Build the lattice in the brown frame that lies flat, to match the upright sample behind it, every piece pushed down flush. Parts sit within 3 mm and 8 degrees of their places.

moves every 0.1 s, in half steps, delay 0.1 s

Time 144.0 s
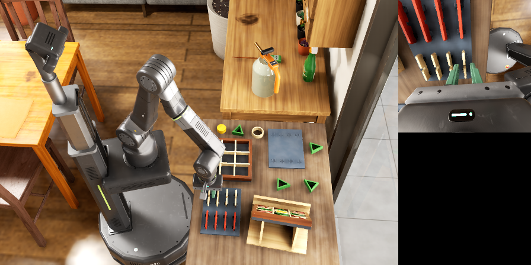C553 R486876454500600501400500509026e449742493

R500510500
hold
hold
hold
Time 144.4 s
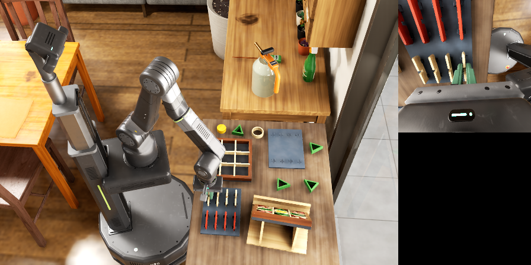C553 R486878454500600501400500510005e452743492

hold
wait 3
R501468504
R503440514499504499500
R503444547499516499500
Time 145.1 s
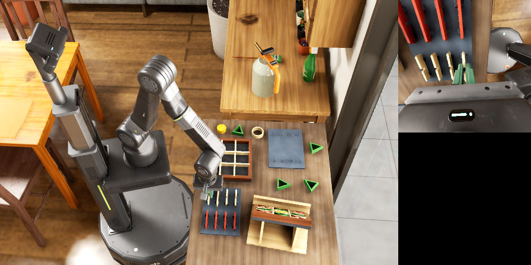C553 R487874454500600501400500510005e450742493

R508464581500530500500
R512484599501536501500
R512496602501536501500
R512500602501538499500
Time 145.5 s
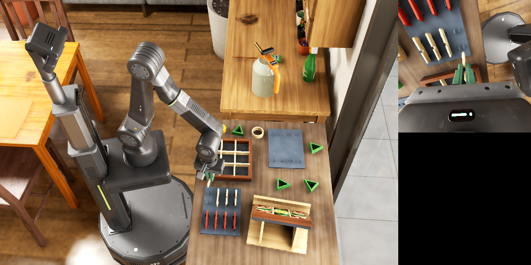C553 R488867471500600500405500531005e441737504

R513500604501538499500
R513498604501538499500
R513498604501538499500
R513500604501538499500
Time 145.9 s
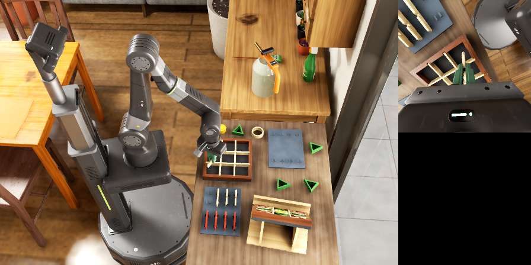C553 R491867493500600499418500557005e438736512

R512502599503536500500
R510506582503528500500
R506512558503520500500
R502514531501512501500
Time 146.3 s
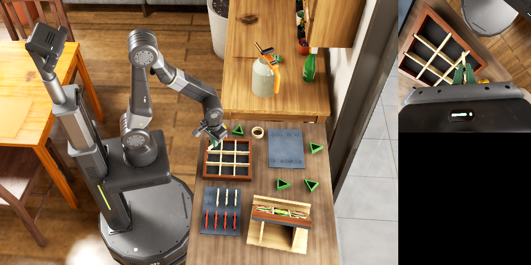C553 R493868513500600500433500574005e437736519

R500514511
R499512501
R499508499
hold
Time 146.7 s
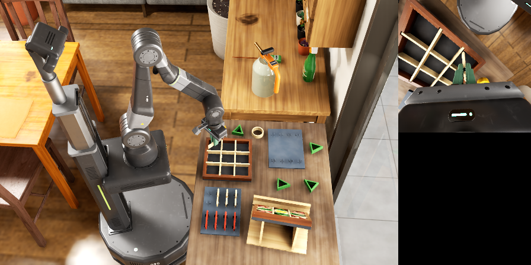C553 R493871515500600500436500577005e441737521

hold
R499500501
hold
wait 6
R500502500
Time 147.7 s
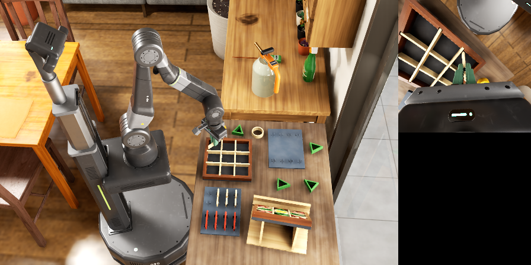C553 R493871515500600500436500577005e441737521

R500508500
R500512500
R499514499
R497518500
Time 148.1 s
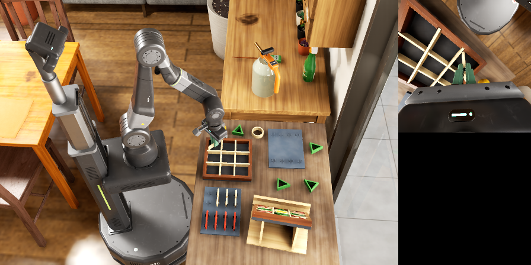C553 R494873515500600500436500577005e443737521

R499522501
R500522500
R500514500
hold
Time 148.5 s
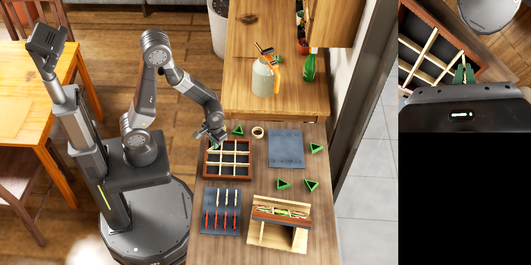C553 R494877515500600500436499577006e447739522

hold
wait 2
R500502500500500500514
R500502500500500500512
hold
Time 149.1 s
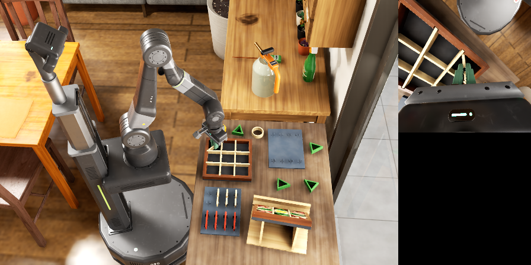C553 R494877515500600500436500577006e447739522

hold
hold
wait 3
R499470493501498499500
R498444480501492499508
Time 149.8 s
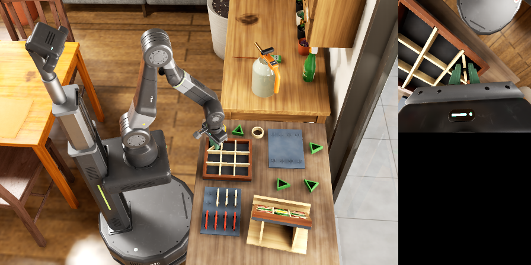C553 R494877515499600500435499576017e445738521

R497448445499480499500
R499470409497470500500
R502488395500464500500
R505496395500462500500
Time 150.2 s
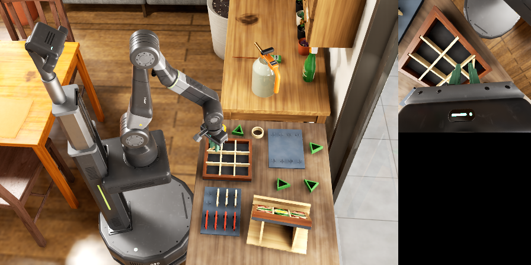C553 R494868504500600500426500567024e439736516

R504498394499462501500
R502498393499462501500
R499500392499460501500
R499502392497460500500
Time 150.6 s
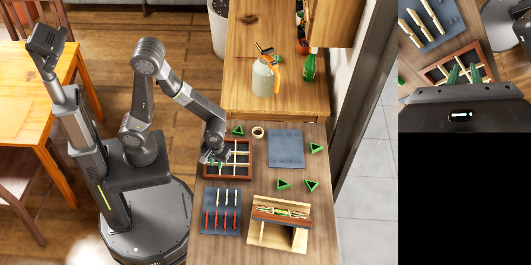C553 R495867478500600501408499540025e444738506

R499504395499462499500
R498508405499466499500
R500514431499476501500
R501516458499484501500
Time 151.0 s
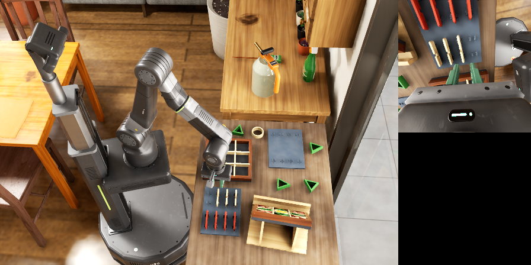C553 R495868459501600501401500517025e448740498

R500510480
hold
hold
hold
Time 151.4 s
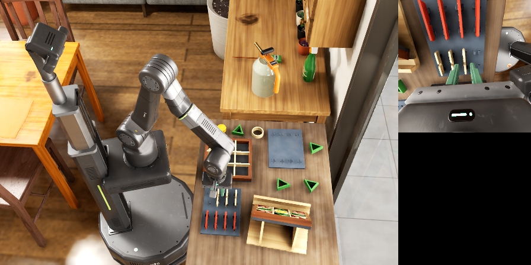C553 R495870453500600501401500510025e451742494

hold
hold
hold
R500500503
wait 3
R497512500
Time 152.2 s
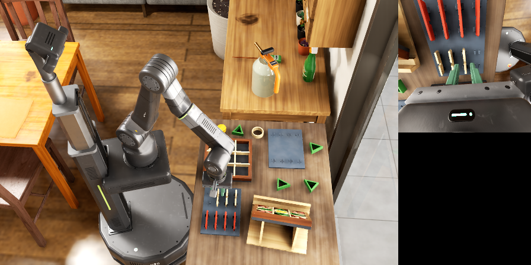C553 R495871453500600501401500510025e451742494

R496526498
R497530500
R500526500500500500475
R500516500
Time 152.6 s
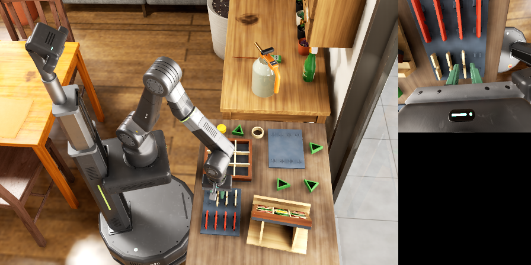C553 R495876453500600501401500510025e454744493

R497508500
R497502500
R499500501
hold
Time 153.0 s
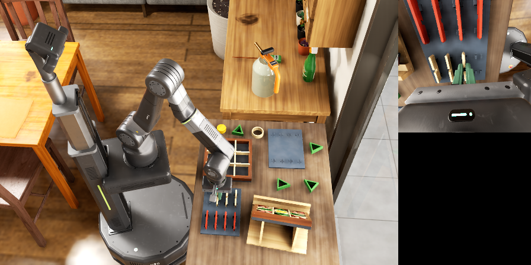C553 R495878452500600501401500510005e456745491

hold
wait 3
R500470503
R504444507499504499500
R518446524500516500500
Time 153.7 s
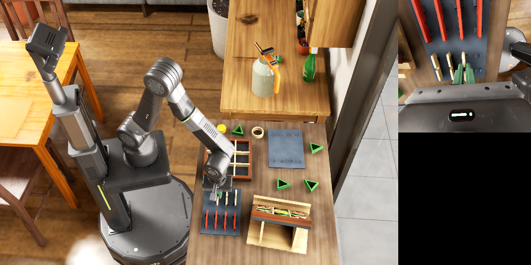C553 R495874453500600501401500511005e454744492

R533464540500530500500
R541480549500536500500
R541490549500536500500
R543498550500536500500
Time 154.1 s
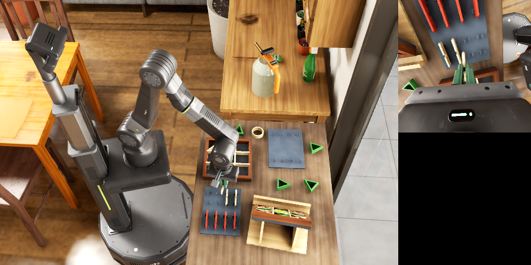C553 R504867462500600500406500535005e451741500

R543500550500538500500
R541502552501538499500
R541502552501536499500
R541500552500536500500
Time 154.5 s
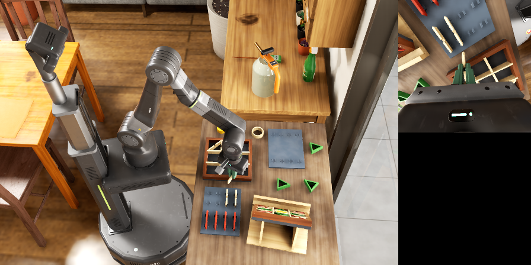C553 R513867474500600500420500560005e456742504

R541500549500536500500
R532504539501530499500
R521506527501520499500
R510510516500510500500
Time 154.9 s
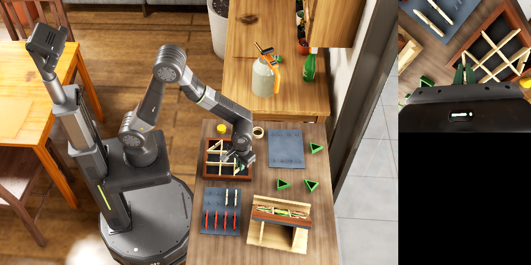C553 R520868482500600500435500576005e460744507

R503512506
R499510501
R497504500500500497500
hold
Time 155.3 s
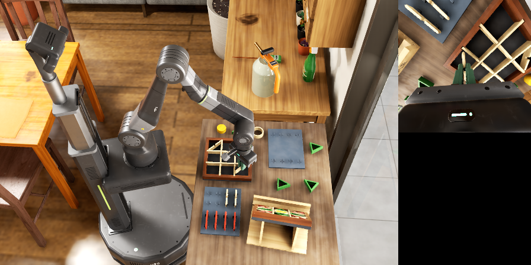C553 R521870483500600500436500577005e461745508

hold
hold
hold
hold
hold
R497498500
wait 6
R500502500
R500506500
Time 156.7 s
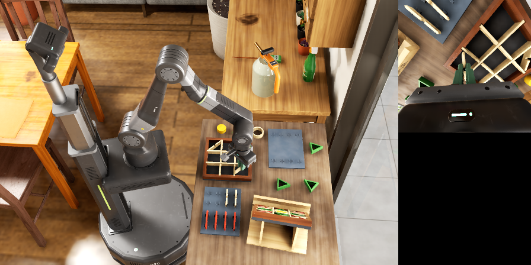C553 R520870483501600500436500577005e461745508

R499508499
R499510499
R497514500
R499518501
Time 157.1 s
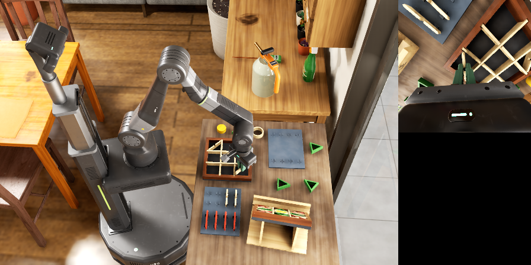C553 R521873482501600500436500577005e463746507

R499522501
R499522501
R497514500
hold
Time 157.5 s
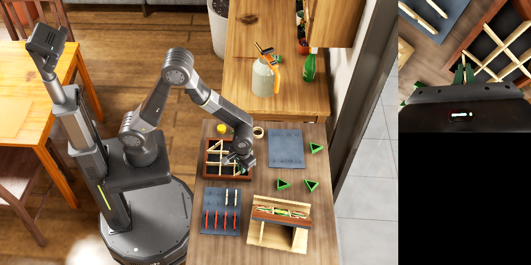C553 R521877482501600500436500577005e466747507

hold
hold
hold
R497504500500500500515
R497504500500500500512
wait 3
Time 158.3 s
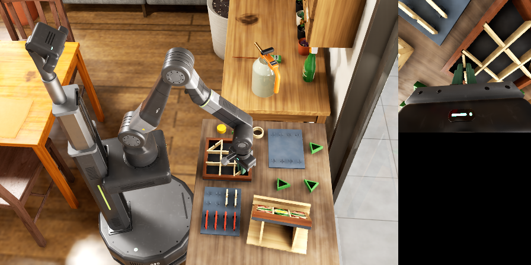C553 R521877482501600500436500577020e466748507

hold
hold
R499498501
hold
R499498501
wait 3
R496470496500496500500
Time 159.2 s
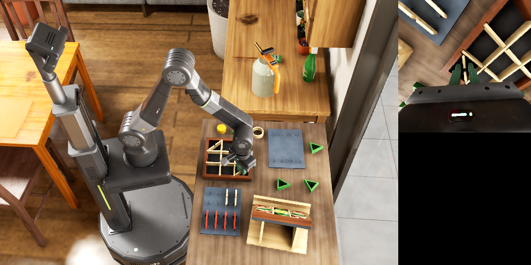C553 R521877482501600500436500577017e466748507

R490446490500490500509
R482450473500480500500
R477472456500470500500
R473486449500464500500
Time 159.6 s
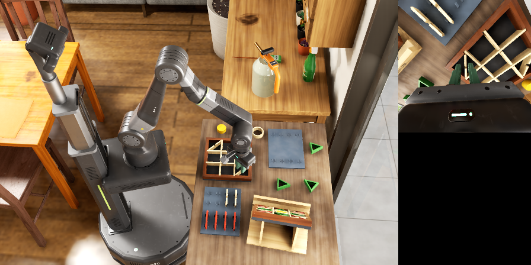C553 R518869478500600500428500569026e459744505

R468494450500462500500
R468496450499462501500
R468498450499462501500
R468498450500462500500
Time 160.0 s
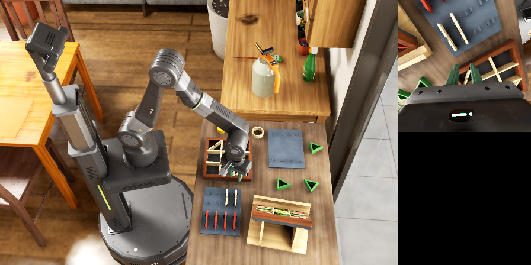C553 R512868467500600500411500546026e456743500

R470500448500464500500
R470504451500464500500
R473508457499466501500
R481512468499476501500
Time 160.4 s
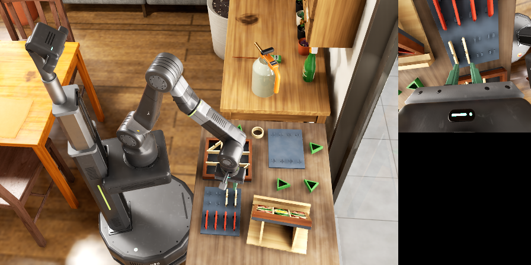C553 R506868456500600501402500520026e455744495

R488514481500484500500
R493510493
hold
R499498501
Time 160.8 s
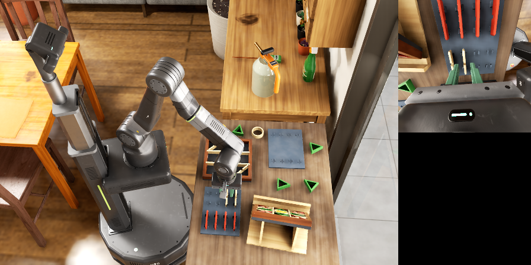C553 R504871452500600501400500510026e456745493

hold
R499500501
R499512501
R499526499
R499530499
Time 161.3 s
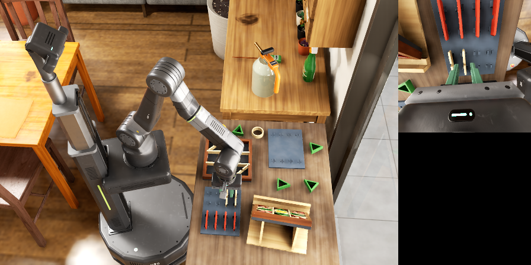C553 R504873452500600501400500510026e458746492

R499526501499500499474
R498516504
R500506503
R499502501
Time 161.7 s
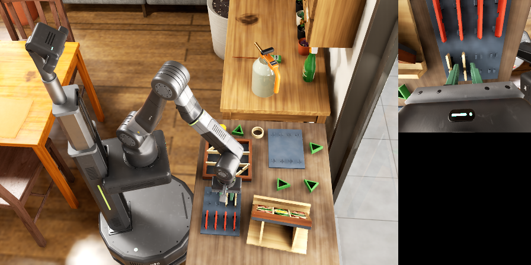C553 R504878452500600500400500510026e460747491

hold
hold
hold
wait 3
R498468504500498500500
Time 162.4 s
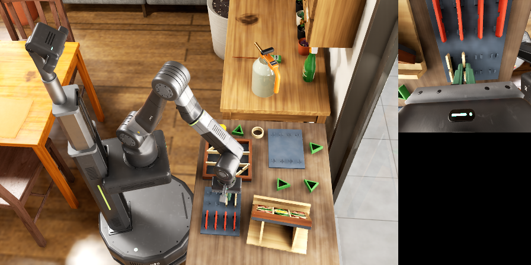C553 R504878452500600500400500510005e461747491

R501440513500496500500
R512444544500484500500
R524466577500470500500
R532484597500462500500
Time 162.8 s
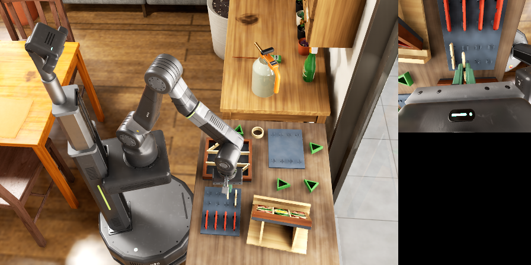C553 R506868458500600500400500501005e455743496

R533492601500462500500
R533496601501462501500
R533498601503462500500
R533498604501462499500
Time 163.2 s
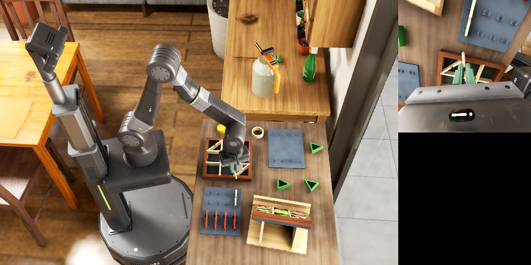C553 R513867479499600500404499473005e455742506

R533498604501462499500
R535500603501462499500
R533504598500462500500
R525506581500470500500
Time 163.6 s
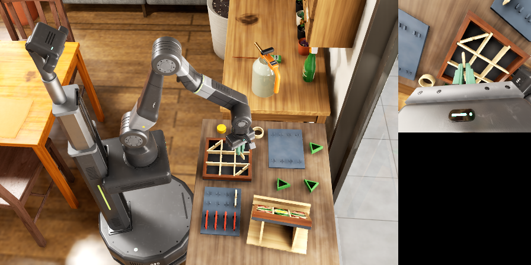C553 R521867504500600499417499444005e457743517

R517508558501478499500
R509510530503488500500
R501512510
R497510500
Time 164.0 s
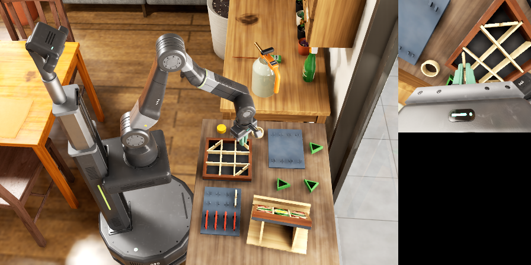C553 R524869512499600500424500435005e460744521

R497506497
hold
hold
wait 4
R499502501
